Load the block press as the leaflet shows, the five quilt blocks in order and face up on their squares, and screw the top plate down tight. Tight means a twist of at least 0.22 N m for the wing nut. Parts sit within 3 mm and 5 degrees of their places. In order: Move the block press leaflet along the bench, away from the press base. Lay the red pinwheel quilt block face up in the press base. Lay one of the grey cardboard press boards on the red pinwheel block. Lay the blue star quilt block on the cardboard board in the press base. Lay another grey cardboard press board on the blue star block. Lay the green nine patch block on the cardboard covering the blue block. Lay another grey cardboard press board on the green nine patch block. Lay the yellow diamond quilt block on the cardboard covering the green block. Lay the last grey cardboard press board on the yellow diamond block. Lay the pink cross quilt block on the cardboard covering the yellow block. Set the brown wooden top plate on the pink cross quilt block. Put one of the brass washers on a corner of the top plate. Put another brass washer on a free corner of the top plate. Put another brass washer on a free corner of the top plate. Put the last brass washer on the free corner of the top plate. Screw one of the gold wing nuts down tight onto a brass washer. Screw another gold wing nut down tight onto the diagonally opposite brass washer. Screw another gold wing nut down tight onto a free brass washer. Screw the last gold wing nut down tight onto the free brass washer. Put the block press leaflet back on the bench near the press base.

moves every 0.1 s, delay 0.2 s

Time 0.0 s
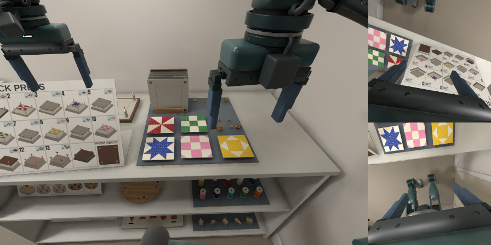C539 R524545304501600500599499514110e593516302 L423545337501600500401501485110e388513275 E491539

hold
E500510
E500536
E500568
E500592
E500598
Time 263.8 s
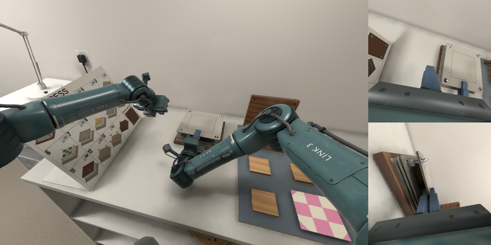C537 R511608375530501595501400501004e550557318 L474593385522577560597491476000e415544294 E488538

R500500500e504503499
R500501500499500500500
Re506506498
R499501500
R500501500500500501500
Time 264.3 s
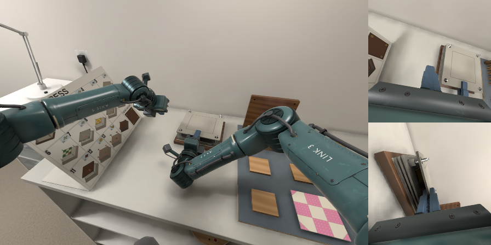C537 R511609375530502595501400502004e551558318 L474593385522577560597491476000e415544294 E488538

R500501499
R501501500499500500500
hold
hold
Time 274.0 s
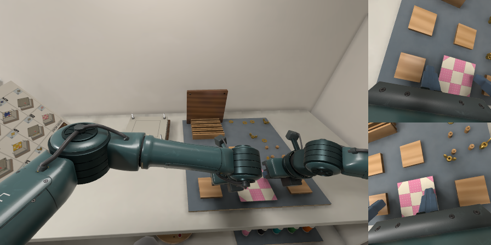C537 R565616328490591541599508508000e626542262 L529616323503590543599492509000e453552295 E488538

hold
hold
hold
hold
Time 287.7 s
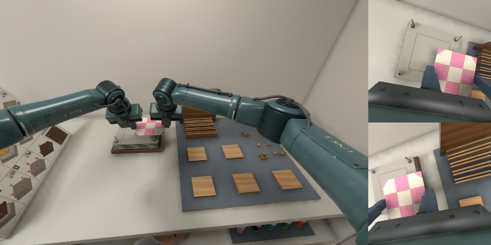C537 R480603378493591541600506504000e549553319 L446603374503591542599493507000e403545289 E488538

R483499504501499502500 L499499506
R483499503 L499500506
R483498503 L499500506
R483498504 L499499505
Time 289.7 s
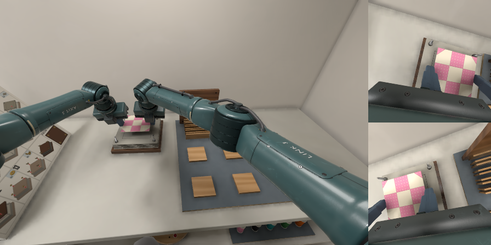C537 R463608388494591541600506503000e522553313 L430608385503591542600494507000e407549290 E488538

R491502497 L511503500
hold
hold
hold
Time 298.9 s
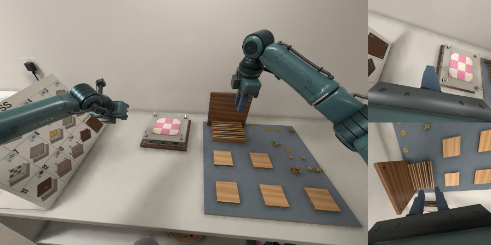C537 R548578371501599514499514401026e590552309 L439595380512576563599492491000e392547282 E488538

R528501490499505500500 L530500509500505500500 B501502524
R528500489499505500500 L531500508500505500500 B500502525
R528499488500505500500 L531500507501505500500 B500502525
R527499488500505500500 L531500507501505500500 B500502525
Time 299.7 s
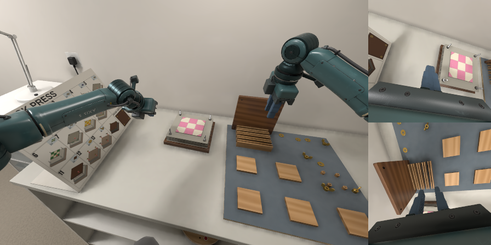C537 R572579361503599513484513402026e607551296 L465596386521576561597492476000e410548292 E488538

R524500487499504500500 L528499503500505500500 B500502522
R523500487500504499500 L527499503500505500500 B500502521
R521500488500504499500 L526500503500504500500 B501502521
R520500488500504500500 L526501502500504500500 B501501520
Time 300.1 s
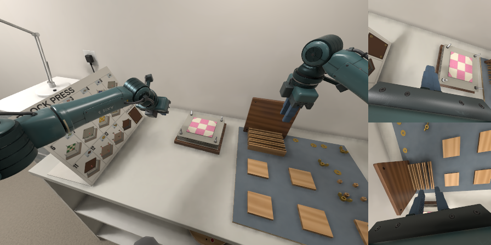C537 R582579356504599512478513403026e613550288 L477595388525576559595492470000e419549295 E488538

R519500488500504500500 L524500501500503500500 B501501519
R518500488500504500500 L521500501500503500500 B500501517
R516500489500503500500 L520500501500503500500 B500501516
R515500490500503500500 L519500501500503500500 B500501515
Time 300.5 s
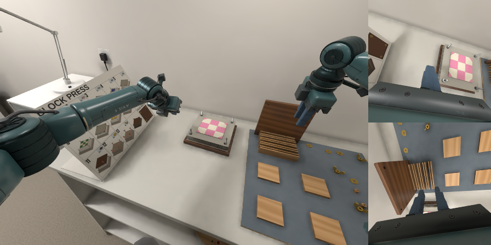C537 R590579351505599513472513405026e619548281 L488595389528577558593492465000e428549297 E488538

R513500491500503500500 L518500500501503500500 B500501514
R511500492 L515500500500503499500 B500501512
R510499493500502500500 L512500500500502500500 B501501510
R509500494 L511500500500501500500 B501501508
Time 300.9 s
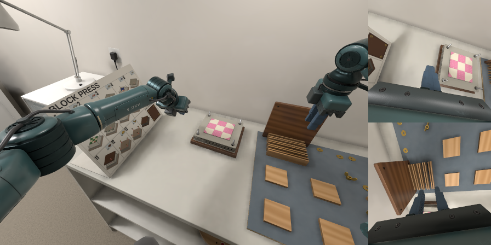C537 R597579346506599512468514406026e622546274 L496596389531576557591492460000e435549297 E488538

R507501495499502501500 L509500500500501500500 B500501507
R505500496 L507500500500501500500 B500500506
R503499497500501500500 L505499500 B500500504
R502500499
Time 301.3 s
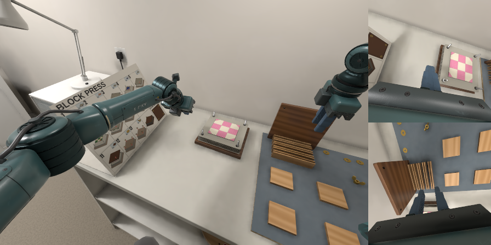C537 R600579344505599512465513407026e624544271 L500596389533577556591492458000e439549297 E488538

hold
hold
hold
R501500504
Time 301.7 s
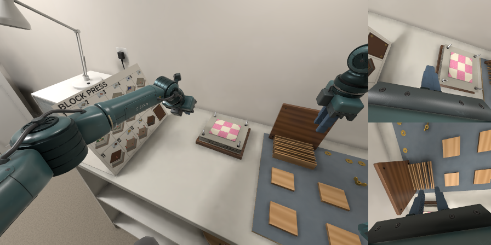C537 R601579343505599512465513407026e624543270 L501595389533577556590492458000e440549297 E488538

R503500508499501501500
R506499515498501501500
R509499521497501501500
R511500525497502501500
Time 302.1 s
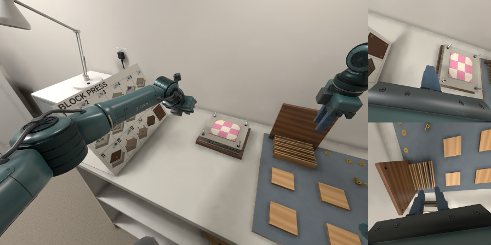C537 R602579346504599511464512407026e623544272 L501595389533577556591492458000e440549297 E488538

R512500527497503501500
R512500527497502502500
R511500526497502502500
R512500526497502501500
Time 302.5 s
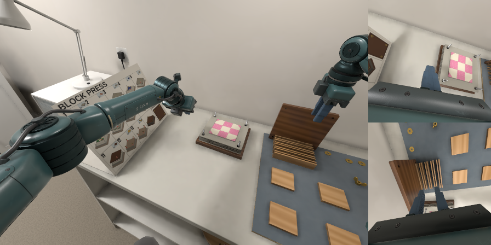C537 R606578357502600506461506408026e617548283 L501595389532577556591492458000e440549297 E488538

R512500526498502501500
R510500523498502501500
R509500519498502500500
R506501513
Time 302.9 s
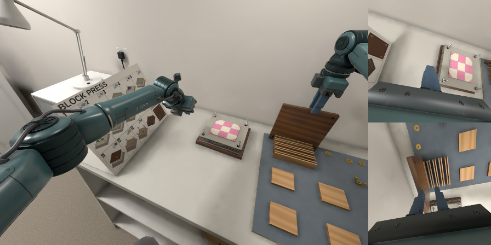C537 R611579367499600501458501409026e608547295 L501595389532577556591492458000e440549297 E488538

R504503507
R502506503
R500509501500500500500
R500512500
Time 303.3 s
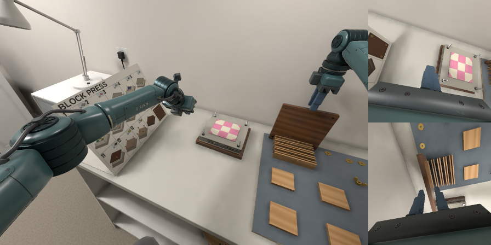C537 R613579372499600499457499410026e602545302 L501595389533577556591492458000e440549297 E488538

R500513500
R501512500
R501510500
R500508500
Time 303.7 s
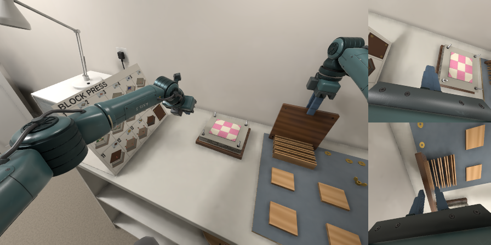C537 R613584372499600499457499410026e602547301 L501595389533577556590492458000e440549297 E488538

R500506501
hold
hold
hold
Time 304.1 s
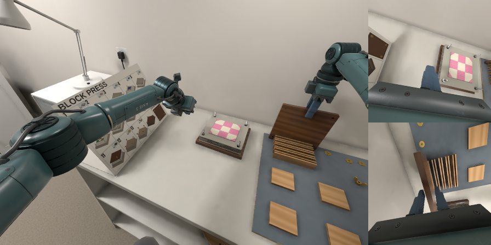C537 R613588372499600499457499410026e602548301 L501595389533577556591492458000e440549297 E488538

hold
R500500501500500500474
hold
hold
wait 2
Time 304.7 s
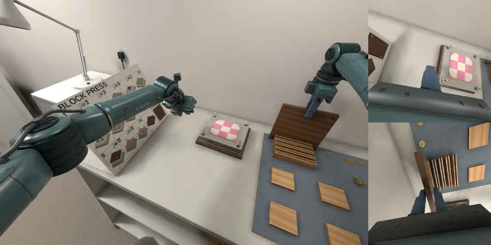C537 R613588373499600499457499410017e602548301 L501595389533577556591492458000e440549297 E488538

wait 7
R500498500
R500497500
R500493500
R500489500
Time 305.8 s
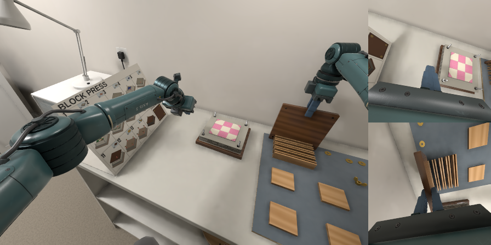C537 R613587373499600499457499410012e602548301 L501595389533577556591492458000e440549297 E488538

R500486500
R500484500
R499483501
R499484501
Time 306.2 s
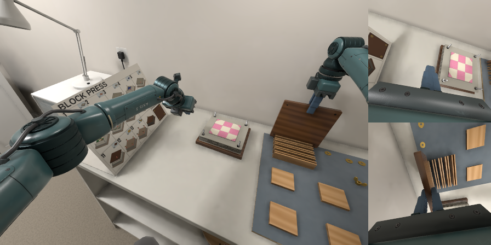C537 R614583373499600499457499410012e601547302 L501595389533577556591492458000e440549297 E488538

R500487500
R501492499
R501496500
R500498500
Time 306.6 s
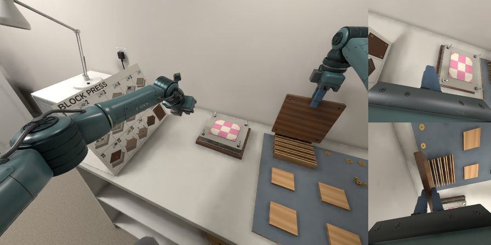C537 R613577373499600499457499410012e600543303 L501595389533577556591492458000e440549297 E488538

hold
hold
R498498498501499500500
R494495495503497499500
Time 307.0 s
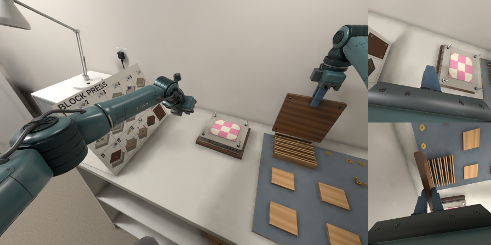C537 R613577373499600499457499410012e600543303 L501595389533577556591492458000e440549297 E488538

R489492490505495498500e521507481
R484489485506492497500
R480487482508490496500
R476485482509488496500
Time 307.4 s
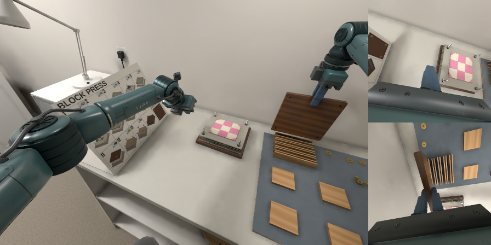C537 R610573370502600505462505407012e605543299 L501594389533577556590492458000e440548297 E488538

R474487482508487495500
R474489484508486494500
R475491487508485492500
R476492489508485492500
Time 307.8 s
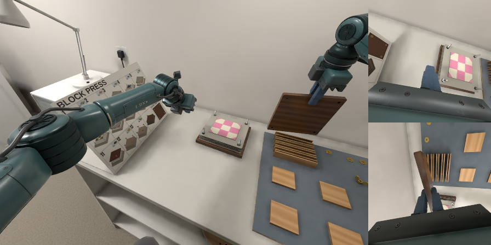C537 R600568363507598518481519404012e614545289 L501594389533577556590492458000e440548297 E488538

R477494490508485492500
R478494490509485492500
R477493489509485492500
R476493489508485492500e505495490
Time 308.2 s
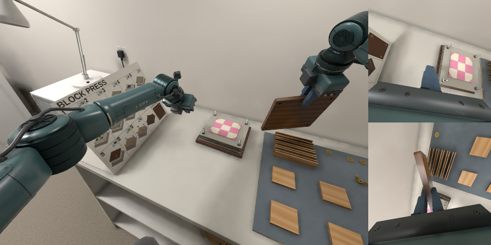C537 R590565358513594533506532405012e618545283 L501594389533577555590492458000e440548297 E488538

R477493490508485492500
R477494490507486492500
R477494490507486492500
R476493491507486491500
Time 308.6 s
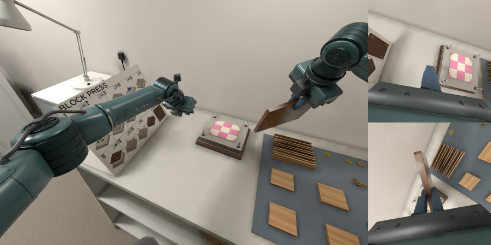C537 R581565354516587547531541414012e620546279 L501596389533577555591492458000e440549297 E488538

R479495493507486490500
R482499496505487488500
R486502499504488486500
R488503502503489485500
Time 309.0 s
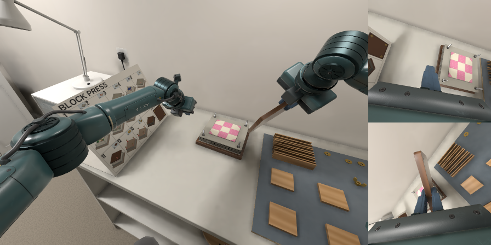C537 R572563351517579559553543427012e620546279 L501596389533577556590492458000e440550297 E488538

R490504503502489484500
R490504503502490484500
R490505503503490484500
R490505503503489484500
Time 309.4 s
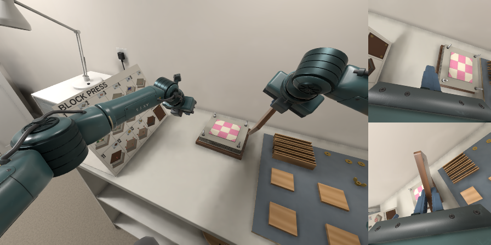C537 R567564351524572565573530439012e617548284 L501596389532577556591492458000e440550297 E488538

R490505502503489484500
R490504503502490484500
R489504503502490484500e493501509
R488504503503490484500
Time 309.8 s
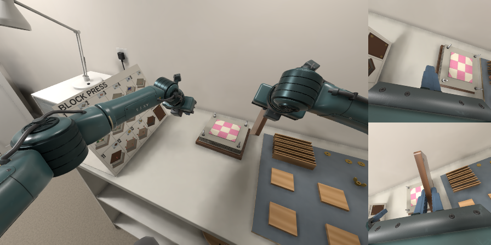C537 R562566353530563572587513453012e614551288 L501596389532577556591492458000e440550297 E488538

R489504502503489484500
R489503503502489484500
R489503503502490484500
R489504503503490484500
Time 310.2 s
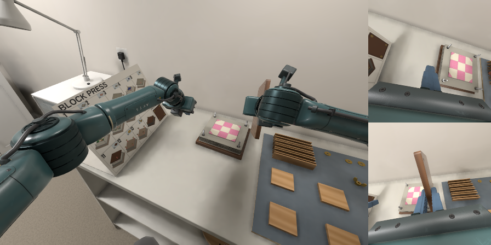C537 R557568354532553579594492467012e611552291 L501596389533577556591492458000e440550297 E488538

R489505502503490484500
R489505503502490484500
R489506504501491483500
R490507504501493483500
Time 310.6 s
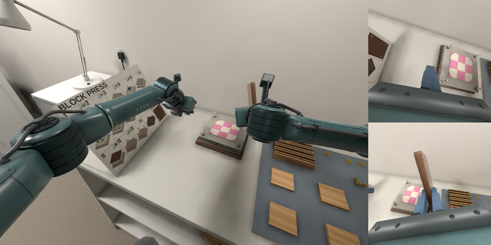C537 R552570356531543585594470481012e609554293 L501596389532577556591492458000e440550297 E488538

R492510504501496482500e488503512
R493513505500498481500
R493514506500498481500
R493513506500498481500
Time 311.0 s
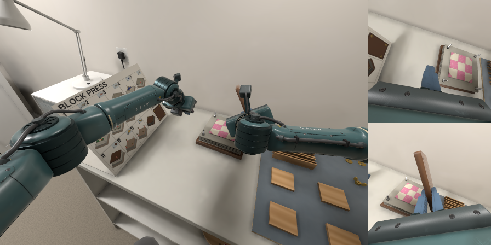C537 R548573358533533588584446489012e605555297 L501595389532577556590492458000e440549297 E488538

R493514506499499481500
R492514506499499481500
R492513506500499482500
R493513506500499482500
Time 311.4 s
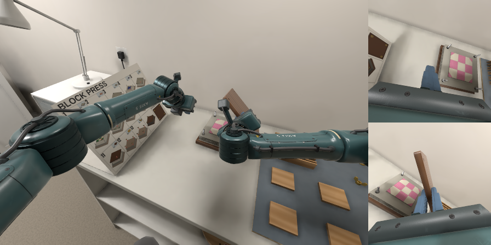C537 R545579361540524588565425491012e598558302 L501595389532577556591492458000e440549297 E488538

R493513507499499482500e484502510
R492512507499499481500
R491512507500499482500
R491514507500499483500
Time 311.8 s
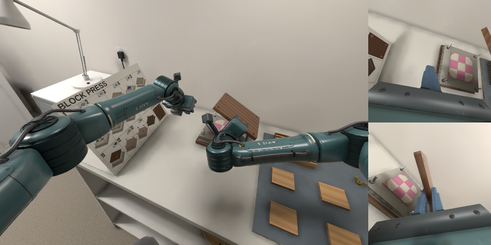C537 R541585364544514589543410493012e591560306 L501595389532577556591492458000e440549297 E488538

R492516507499499484500
R493517507498500486500
R494517508498501489500
R495518508498501490500
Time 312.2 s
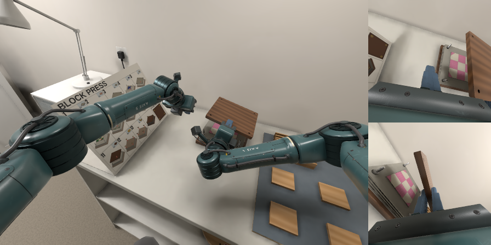C537 R537591367545504589519402495012e584562310 L501595389532577556591492458000e440549297 E488538

R496517508499501491500e485505504
R496514507499500492500
R497509505499500495500
R499506503499500496500
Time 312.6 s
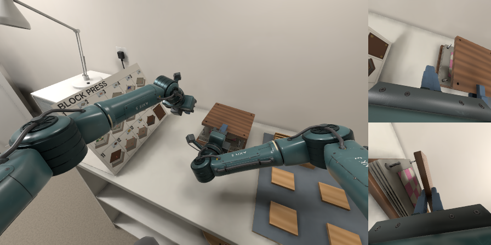C537 R535599371547500588505400498012e577565312 L501595389532577556591492458000e440549297 E488538

R499503501
R500500500501500499500
hold
hold
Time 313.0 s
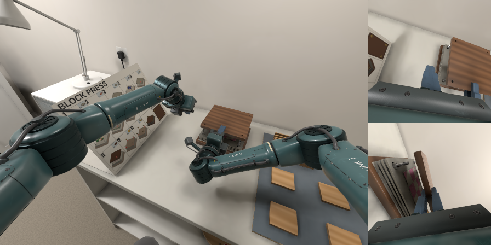C537 R534602372547500588500400500012e575566312 L501595389533577556591492458000e440549297 E488538

hold
R500502500
R500504501
R499506501501500499500
R499505501
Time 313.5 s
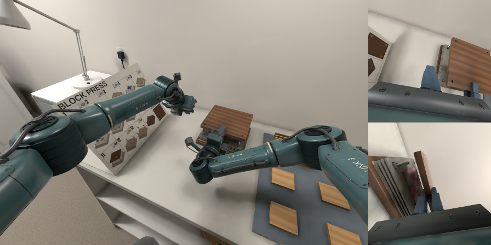C537 R535602372547499588500400499012e575566312 L501595389533577556590492458000e440549297 E488538

R499505501
R499504502
R500503501
hold
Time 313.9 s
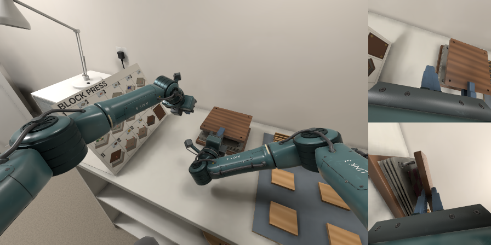C537 R534605372547499588500400499012e573568312 L501595389533577556591492458000e440549297 E488538

hold
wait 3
R499499500
R499499500502500500500
hold
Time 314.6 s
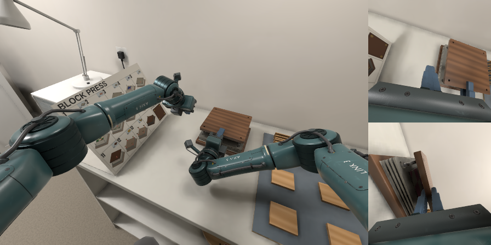C537 R534605373547499588500400499012e573569312 L501595389533577556591492458000e440549297 E488538

R500501499
hold
R500502500
R500502500
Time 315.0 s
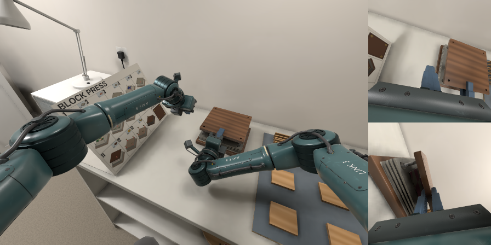C537 R534606372547498588500400498012e573569312 L501595389533577556591492458000e440549297 E488538

hold
R501501500
R501502500
hold
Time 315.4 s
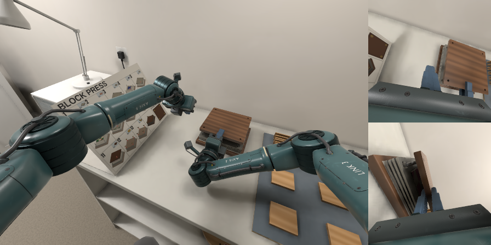C537 R534607372547498588500400498012e573570311 L501595389533577556591492458000e440549297 E488538

R500501500
hold
hold
hold
